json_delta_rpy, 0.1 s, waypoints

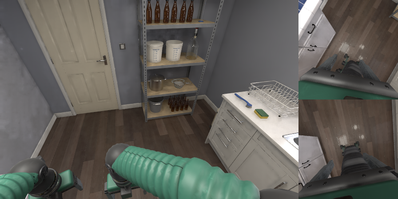R 311 21 239, 0 0 -100, 0 -100 0, 110. L 359 253 241, 17 5 -98, 30 -95 0, 83. Base. Head -12 37. Camera 116 -17 832, 78 -16 -61, -20 -98 0

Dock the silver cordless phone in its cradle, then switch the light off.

{"right": {"position": {"x": 0.5, "y": 0.6, "z": 0.4}}, "left": {"position": {"x": 0.5, "y": 0.6, "z": 0.2}, "rotation": {"roll": -0.1, "pitch": 0.0, "yaw": 0.0}}, "base": {"forward": 96.2, "left": 7.1, "turn_left": -0.1}, "head": {"pan": -0.2, "tilt": -0.1}}
